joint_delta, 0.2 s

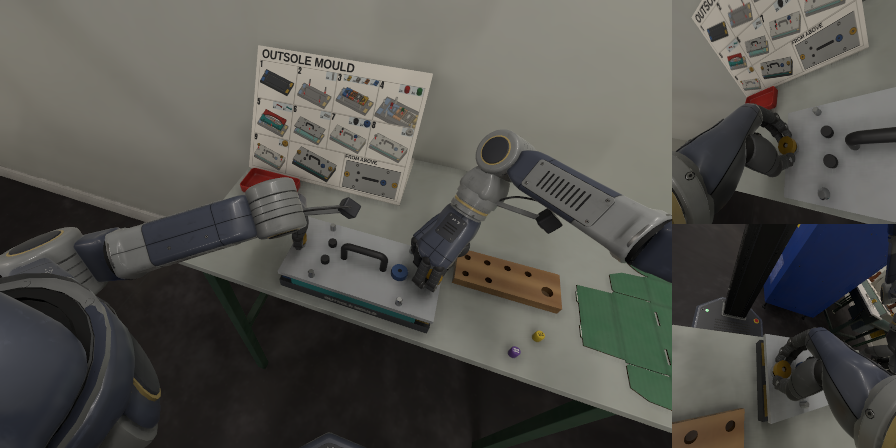R joints 14 83 -96 57 121 -92 -108, 462 -36 78, 0 -1 -100, -87 50 -1, 20, tips 15 30 124, 24 63 125, 7 66 125, -10 40 61, -21 39 55. L joints 60 62 -94 116 27 -92 77, 461 235 78, -1 0 -100, -90 -43 0, 20, tips 14 -29 124, 23 -65 125, 7 -63 125, -10 -40 61, -21 -40 55. Torso joints 569. Base. Camera 107 27 605, 60 22 -77, 34 -94 0

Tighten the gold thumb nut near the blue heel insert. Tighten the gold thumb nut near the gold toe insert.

R608491500627496671740486t502519494i498492498m499492497r500500497l500500498 L611557466502634737214485t504473490i498512496m499512495r500500498l500500499 B500500500
